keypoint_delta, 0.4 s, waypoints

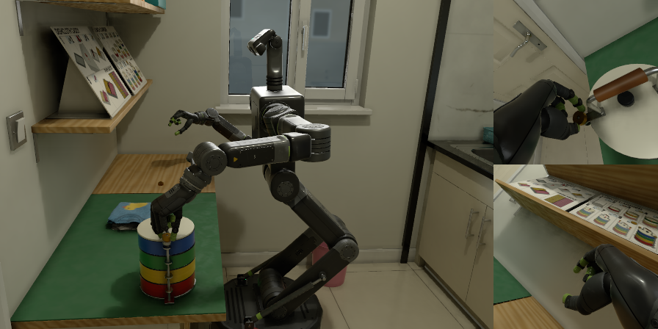R -327 461 1929, -61 57 -54, -43 -82 -38, 26, tips 15 18 124, 15 75 125, 7 43 74, -10 40 66, -22 39 59. L -184 499 949, 0 100 0, 93 0 37, 2, tips 3 -35 125, 27 -60 126, 7 -44 70, -10 -41 62, -22 -40 56. Base. Camera 700, 1 31 95, 100 -3 0

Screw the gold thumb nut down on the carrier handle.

R500500500502504501498496498t500500500i500500500m500500499r500500500l500500499 L500501500504500502495500498t496504500i504497500m500500500r500500500l500500500 B500500500
